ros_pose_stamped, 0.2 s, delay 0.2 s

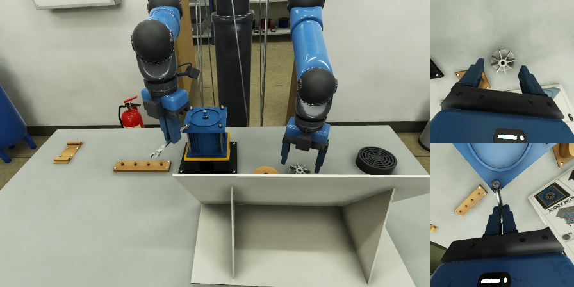R 557 -153 160, 0 0 -100, 50 87 0, 10. L 537 174 46, 0 0 -100, 40 92 0, 76. Camera 1042 -4 525, -78 -7 -63, -5 100 -6
right_pose: {position: {x: 0.5574, y: -0.1529, z: 0.1597}, orientation: {x: 0.258, y: 0.966, z: 0.000, w: 0.002}}
right_gripper: {position: 0.0097}
left_pose: {position: {x: 0.5367, y: 0.1736, z: 0.0455}, orientation: {x: 0.205, y: 0.979, z: 0.000, w: 0.000}}
left_gripper: {position: 0.0761}

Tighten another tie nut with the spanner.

right_pose: {position: {x: 0.5519, y: -0.1593, z: 0.1603}, orientation: {x: 0.325, y: 0.946, z: -0.002, w: -0.002}}
right_gripper: {position: 0.0067}
left_pose: {position: {x: 0.5363, y: 0.1736, z: 0.0458}, orientation: {x: 0.205, y: 0.979, z: 0.000, w: 0.001}}
